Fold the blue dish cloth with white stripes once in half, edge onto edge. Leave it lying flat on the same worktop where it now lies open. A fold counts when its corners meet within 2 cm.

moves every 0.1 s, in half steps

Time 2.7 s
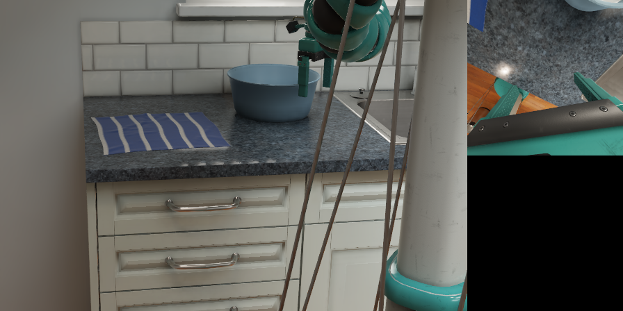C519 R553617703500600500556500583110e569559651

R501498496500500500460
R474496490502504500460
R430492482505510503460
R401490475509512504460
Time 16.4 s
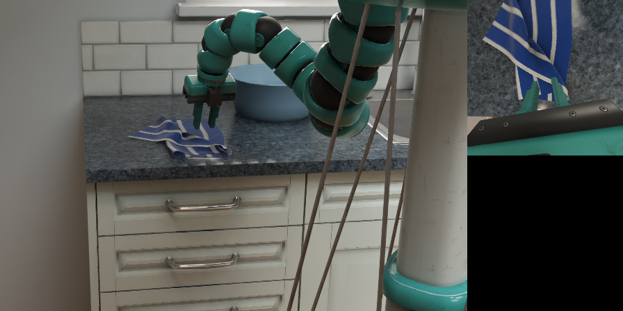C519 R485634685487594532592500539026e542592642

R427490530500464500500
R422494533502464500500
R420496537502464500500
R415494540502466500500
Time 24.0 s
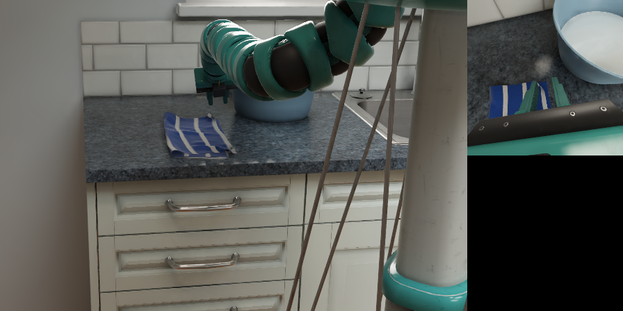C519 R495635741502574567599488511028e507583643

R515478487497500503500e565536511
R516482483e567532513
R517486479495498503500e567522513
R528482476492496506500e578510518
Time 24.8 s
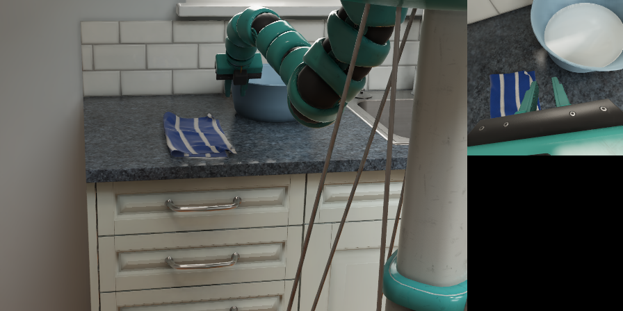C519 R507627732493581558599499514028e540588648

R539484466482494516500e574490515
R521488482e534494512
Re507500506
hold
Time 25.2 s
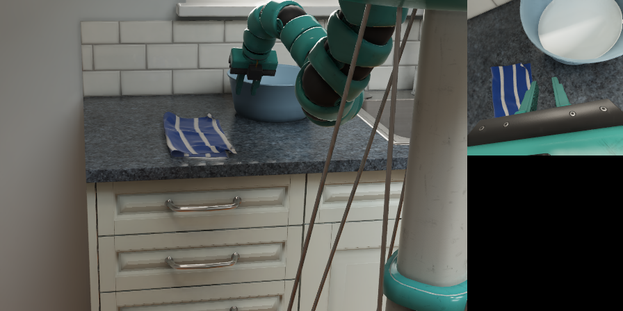C519 R512625728485584552598507517028e550586650

hold
hold
hold
R495510462497500497495
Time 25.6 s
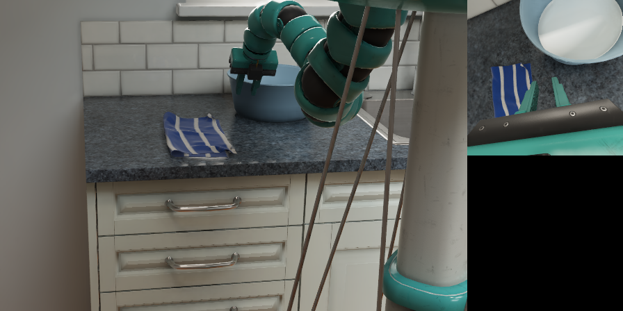C519 R512625728485585551598507517028e550586650

R489522425493500496500
R485526404491500494500
R485526398489500493500
R484530394487500495500
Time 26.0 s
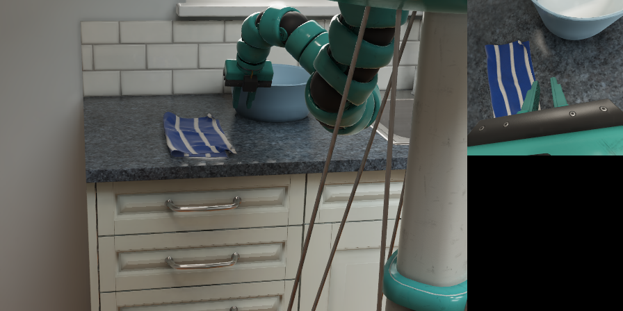C519 R509630710489588547599504516023e556588645

R484528394487502495500
R486530392487502493500e492546482
R484530394487500493500e487546478
R486522419489500495500e492522482
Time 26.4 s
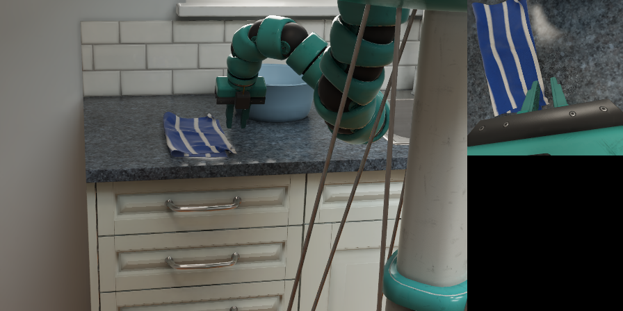C519 R506636688493591540599501515023e556595640

R493512459
hold
hold
hold
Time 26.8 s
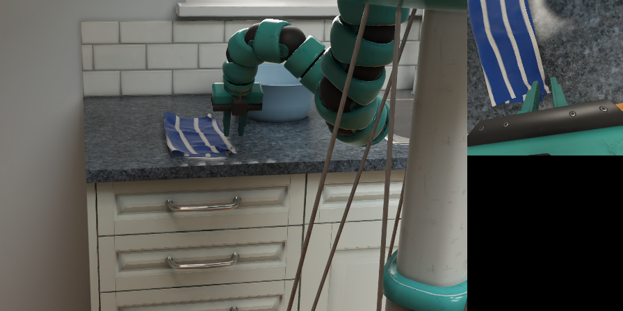C519 R505638683495593537599500515023e556595639

R501524494
R503548495
R503548497
R501536496
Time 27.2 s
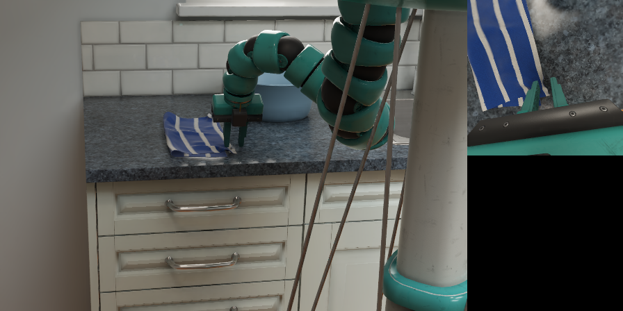C519 R505646683495593537599500515023e556599637

R501518496
R501506496
hold
hold
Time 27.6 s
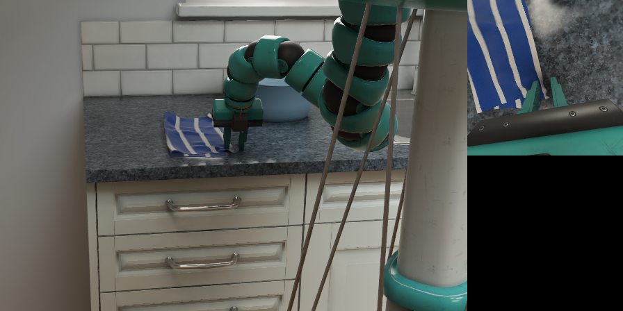C519 R505648683494593537599500515023e557601636

R500506498500498500477
R499504498
hold
hold
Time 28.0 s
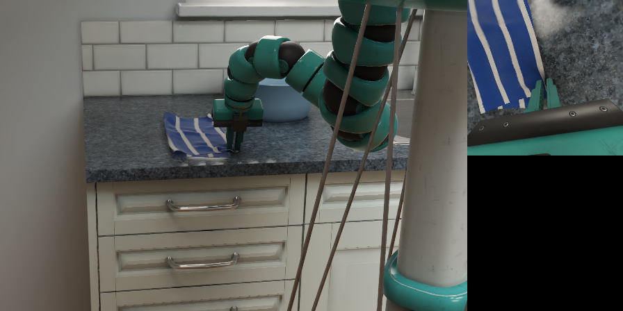C519 R505648683493593537599501516002e557601636

hold
R500504498500500498500
hold
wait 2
R500498500
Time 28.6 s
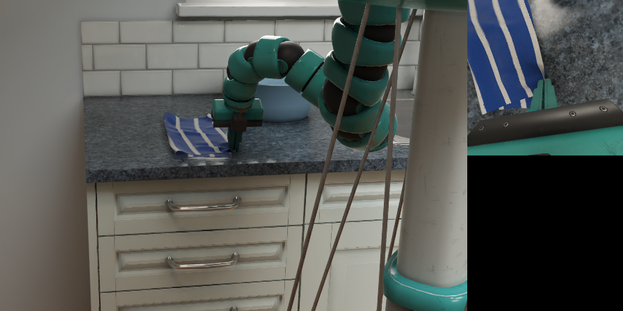C519 R505648683494593537599500516002e557601636

R491466504
R477428509500502500500
R463410510e457446533
R448414511e448430531
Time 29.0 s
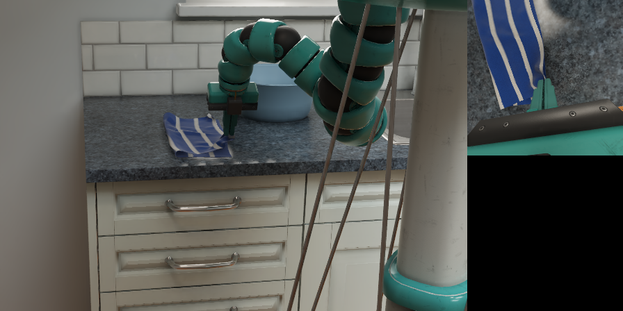C519 R501636685494593537599500515002e551594640

R438424510
R427432512
R416454507
R415472503
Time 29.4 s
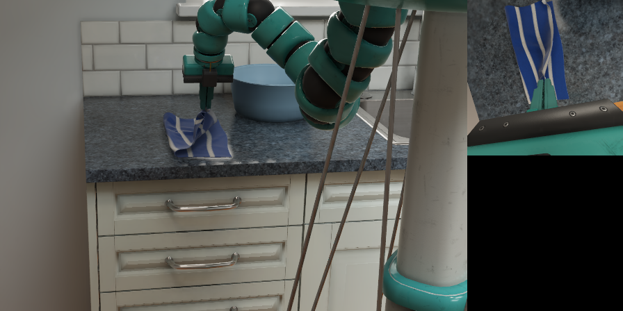C519 R486623688495593536599500515002e535582644

R445486499
R480494497
hold
R502498499
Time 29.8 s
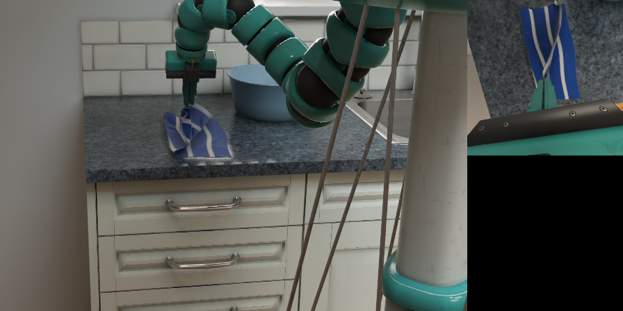C519 R478621688494593537599500515002e528581642

hold
hold
hold
R501498496
hold
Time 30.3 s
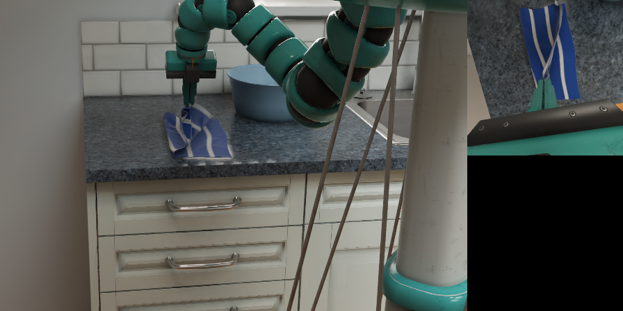C519 R478621688494593537599500515002e528581642

R499498498
R479492495
R459486490
R465488490502500500500
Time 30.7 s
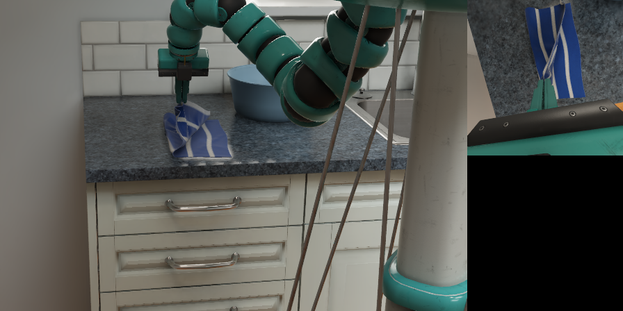C519 R473620687494593537599500515002e523580641

hold
hold
hold
hold
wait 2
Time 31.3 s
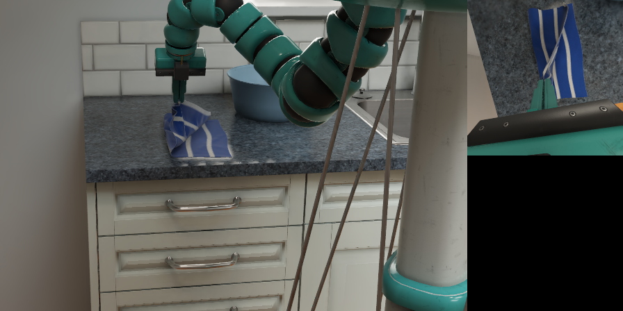C519 R472620687494593538599500515002e522580641

hold
R489494493507498506500
R482490490510498509500
R496494489509500506500
R518504492505500503500
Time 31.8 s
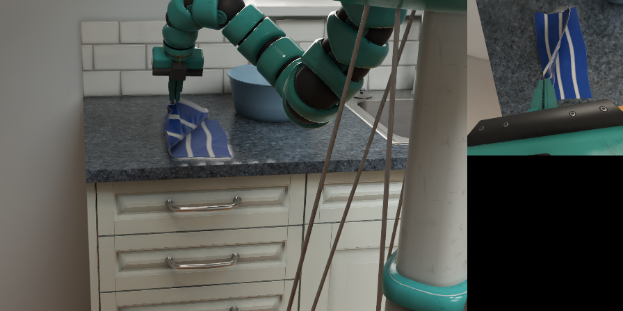C519 R470619686490590542599503516002e524581640

R549518493
R570530490
R577538487499500498500
R575544485497500497500
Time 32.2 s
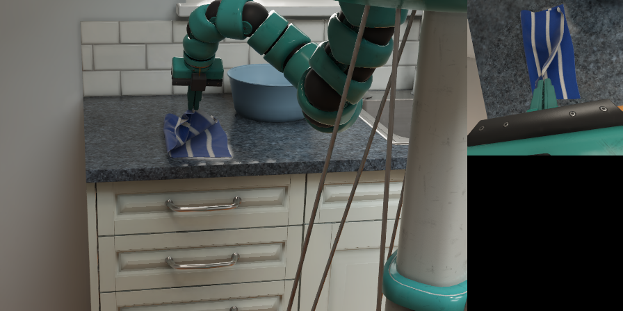C519 R483625684490589544599503516002e538584641

R566552482495500497500e557554493
R558556481493500496500e546556488
R548558480493500496500e540542485
R541560481493502496500e537532484
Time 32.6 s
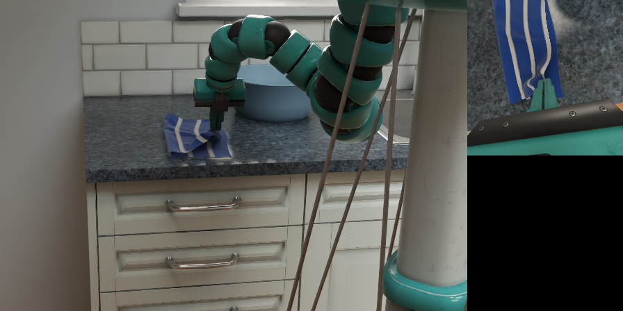C519 R495637681493591540599501516002e549593638

R531552481494502499500
R524540483496500499500
R515524489e510522492
hold
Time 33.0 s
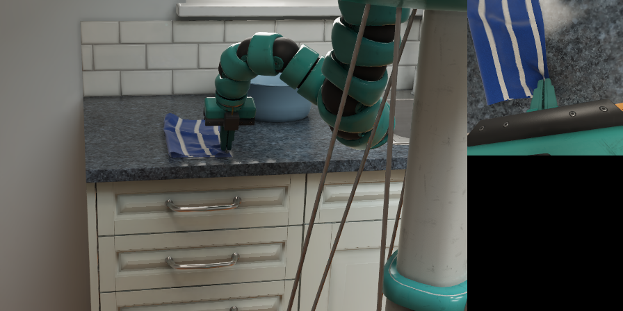C519 R501646678494593537599500515002e554599635

hold
hold
R503498497
hold
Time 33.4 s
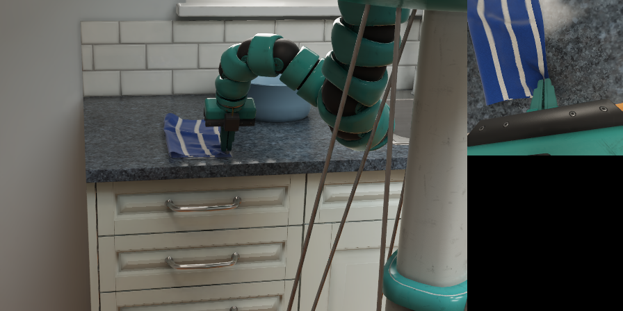C519 R501646678494593537599500515002e554599635

hold
hold
R500498498500500500526
hold
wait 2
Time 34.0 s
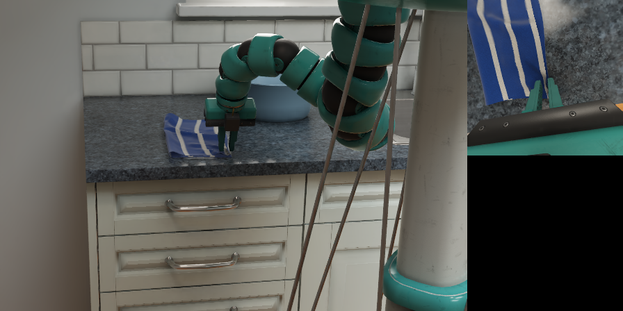C519 R501646678494593537599500515023e554599635

hold
hold
R509498498
R523498497
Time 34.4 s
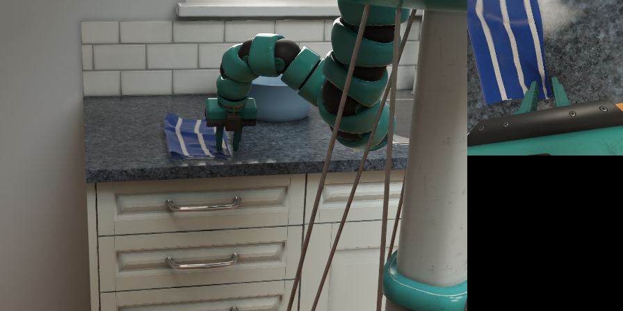C519 R502646678494593537599500515028e555599635

R535498498
R540498497
R533488501
R518470510
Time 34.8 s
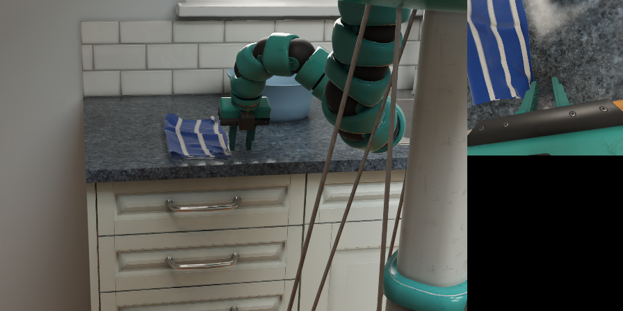C519 R509644679494593537599500515028e562599634

R503458521
R492456533
R489466530
R492482515
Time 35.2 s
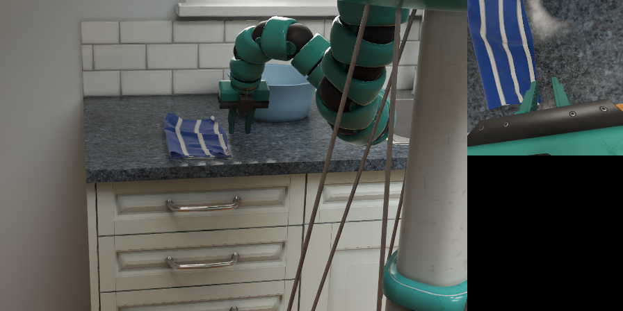C519 R508637685494593537599501515028e559594639

hold
hold
hold
R487494520501516504472
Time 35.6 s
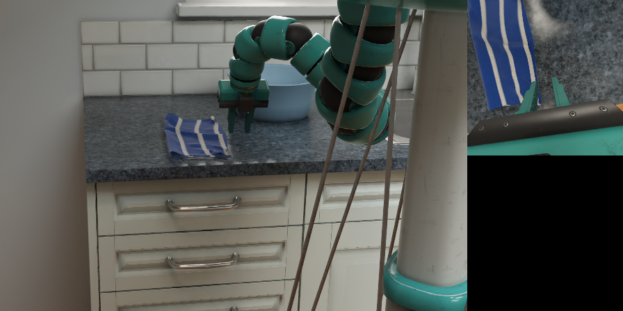C519 R508637685494593537599501514028e559594639

R472490541502530509500
R464488549503534513500
R464488547505536513500
R466488550505536513500
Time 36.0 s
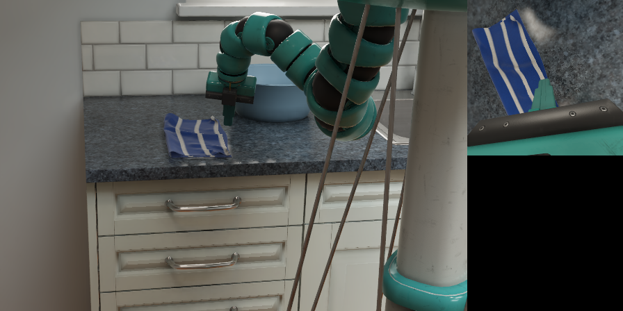C519 R501635696496592540599509488000e549594643

R465488552505536513500
R463488555507536514500
R465492555507536514500
R465494555507536516500
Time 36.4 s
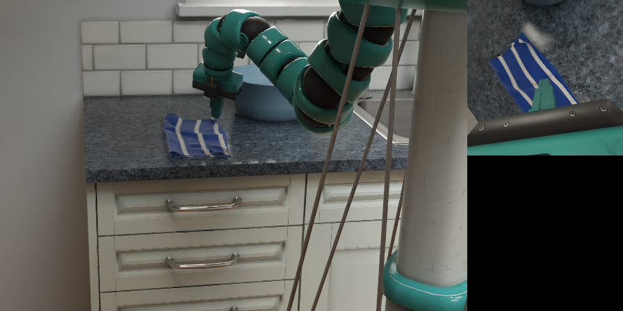C519 R493634709498590543591520464000e535593645

R464494557507534516500
R464498557509534514500
R466504558509536514500
R470508559511536515500
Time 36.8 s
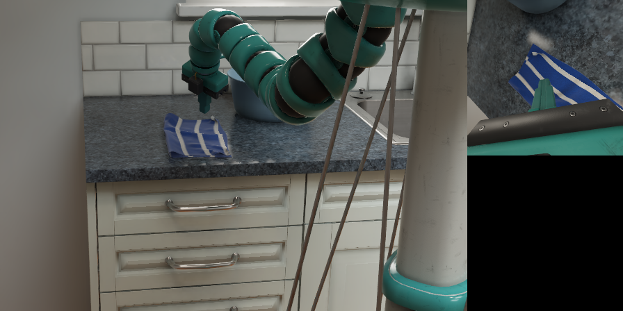C519 R486636722499589546576531443000e519591647

R474514558511534515500
R479522557509534516500e433488513
R483530554506532518500e449490525
R493534548507528516500e459484527
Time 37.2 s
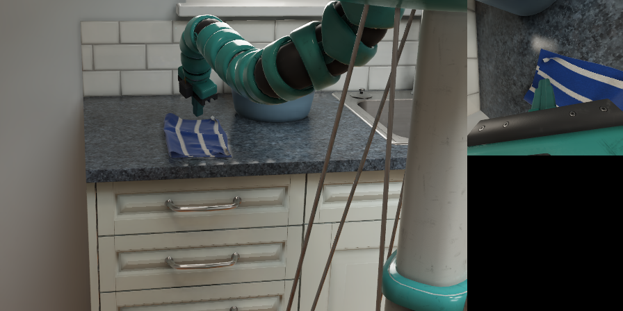C519 R482642734501587549556540428000e504587650

R500534537506524512500e466476523
R512518527
R530504521502504500500
R541496520503502497500
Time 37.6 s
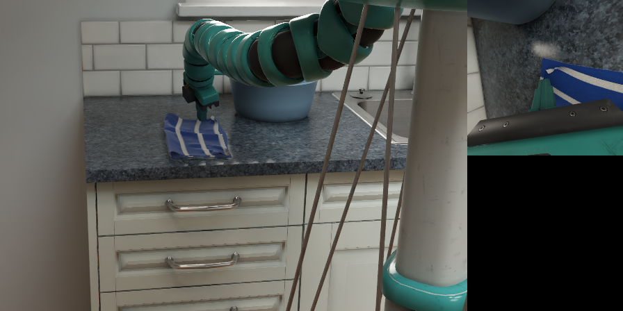C519 R486646740502586551549543424000e501583654

R541498518
R541498518501502496500
R537498517501500496500
R524500512501500496500
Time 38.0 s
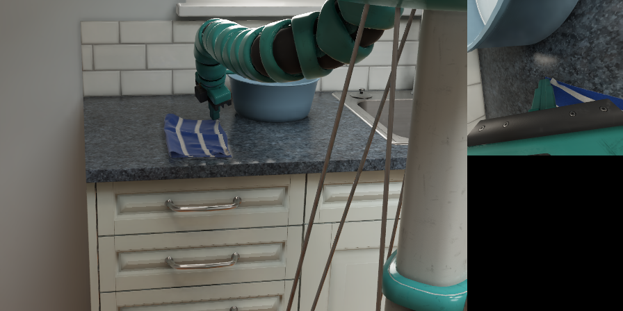C519 R494646745505586551549542424000e504582658

R510504502
hold
R501500496
R501480494
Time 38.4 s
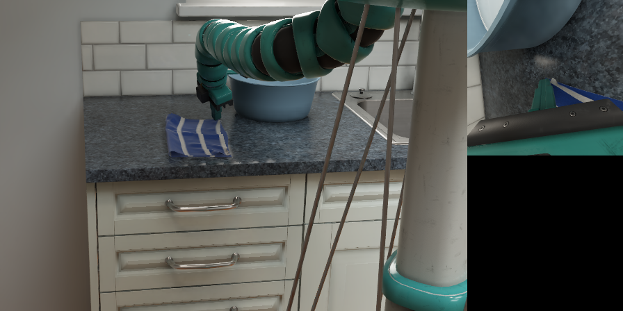C519 R494646745506586551549542424000e504581658

R504456491
R514438475
R526436457
R537446445500502500500e556520462
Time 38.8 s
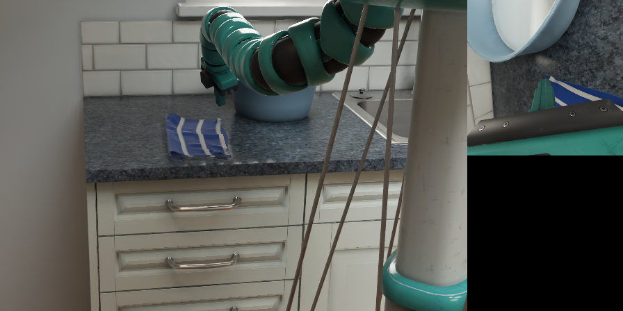C519 R498634739505585552549543424000e508581653

R540454442
R539462445
R536468453
R532474458
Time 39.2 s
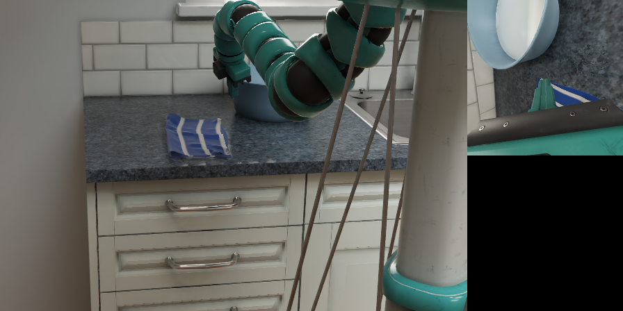C519 R505626729506585552549543424000e525584647

R530480460
R521490472
hold
R501498496
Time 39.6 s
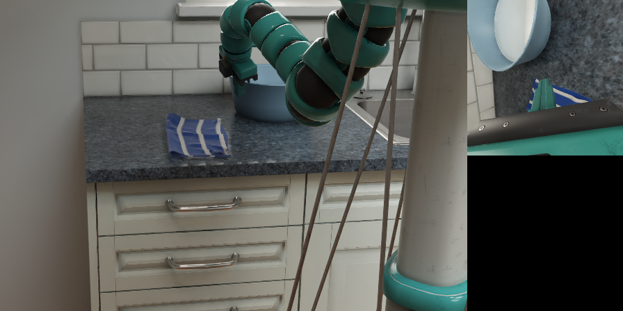C519 R508625724506585552549543424000e535585647

R501498496500498500500
R503498497500498500500
hold
R491506510e477510509
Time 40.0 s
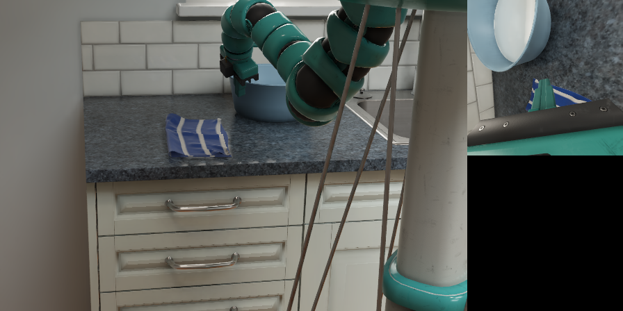C519 R509625725505586551549542424000e536585648

R473524537500502498500e435524516
R458540556501502496500e400524524
R453550561501502494500e395518527
R460550556504502493500e409508528
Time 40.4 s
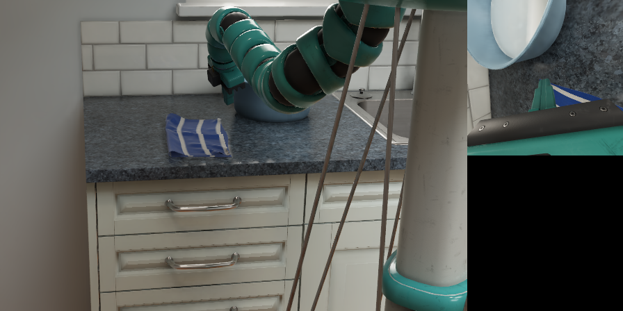C519 R500635737509586551549540423000e518589652

R470550549504502493500e432500527
R481548537503500495500e453492524
R490542524e473492520
R495532513504498499500
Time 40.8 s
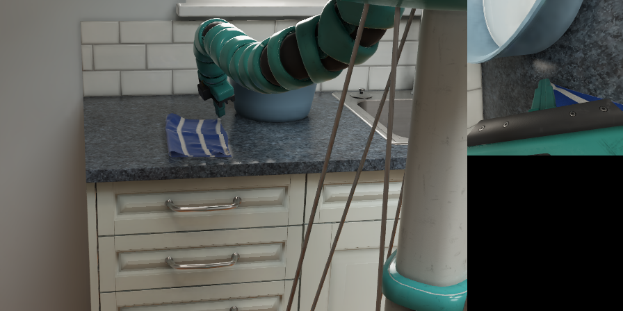C519 R497645744512585551550539423000e507587658

R499522504
R500512498
hold
R501508496
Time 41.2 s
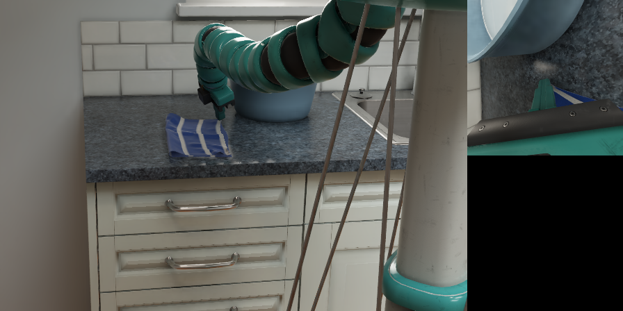C519 R497647745512584553551541424000e506588658

hold
R501500496
R501484496
R502466492
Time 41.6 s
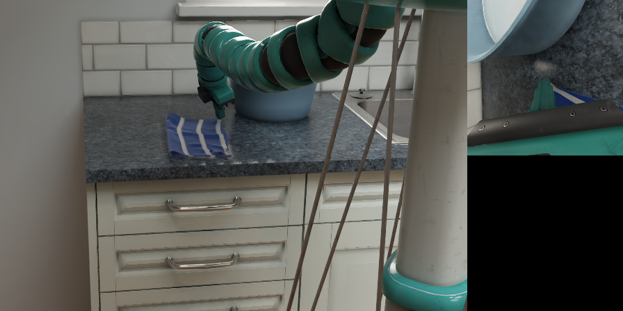C519 R497645745512584552551540424000e506587658

R504452484
R504458484
R504478491
hold
